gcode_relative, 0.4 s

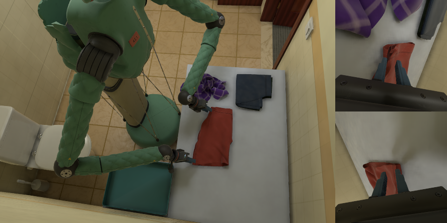R 519 -388 44, 69 14 -71, -69 -17 -70, 22. L 521 -46 49, 66 13 -74, 75 5 67, 22. Base. Camera 645 -665 1547, -23 33 -92, 94 33 -11

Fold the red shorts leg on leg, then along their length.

T1 G91 G1 X-8.6 Y2.0 Z21.5 A1.7 B4.0 C-3.0 S26.9
T2 G91 G1 X-12.6 Y2.2 Z23.4 A-1.4 B4.1 C1.1 S26.8
